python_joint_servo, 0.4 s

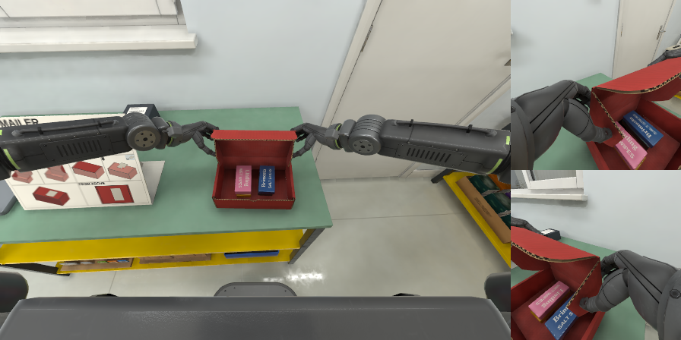R joints 91 59 -110 113 73 -17 63, 511 -109 941, -9 64 -77, 97 22 7, 47, tips 13 9 104, 18 69 105, 3 69 105, -11 69 102, -23 71 92. L joints 93 59 -112 111 89 -16 46, 515 113 943, -12 -64 -76, -96 26 -6, 48, tips 13 -9 105, 18 -69 105, 3 -69 105, -10 -69 103, -23 -71 92. Torso joints 702. Base. Head 0 54. Camera 126 0 1362, 58 0 -81, 0 -100 0
right.servo_j([1.594, 1.036, -1.924, 1.976, 1.267, -0.302, 1.100])
right.gripper.move(0.047)
right.move_thumb(0.013, 0.009, 0.104)
right.move_index(0.018, 0.069, 0.105)
right.move_middle(0.003, 0.069, 0.105)
right.move_ring(-0.011, 0.069, 0.102)
right.move_little(-0.023, 0.071, 0.092)
left.servo_j([1.628, 1.026, -1.960, 1.929, 1.558, -0.278, 0.805])
left.gripper.move(0.048)
left.move_thumb(0.013, -0.009, 0.105)
left.move_index(0.018, -0.069, 0.105)
left.move_middle(0.003, -0.069, 0.105)
left.move_ring(-0.010, -0.069, 0.103)
left.move_little(-0.023, -0.071, 0.092)
torso.move(0.702)
base.move(0.000, 0.000, 0.000)
head.move(-0.001, 0.949)

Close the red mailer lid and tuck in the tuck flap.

right.servo_j([1.592, 1.043, -1.933, 1.995, 1.187, -0.290, 1.164])
right.gripper.move(0.046)
right.move_thumb(0.013, 0.010, 0.104)
right.move_index(0.017, 0.068, 0.105)
left.servo_j([1.630, 1.033, -1.975, 1.947, 1.490, -0.254, 0.859])
left.gripper.move(0.045)
left.move_thumb(0.013, -0.011, 0.105)
left.move_index(0.017, -0.068, 0.106)
head.move(-0.003, 0.948)
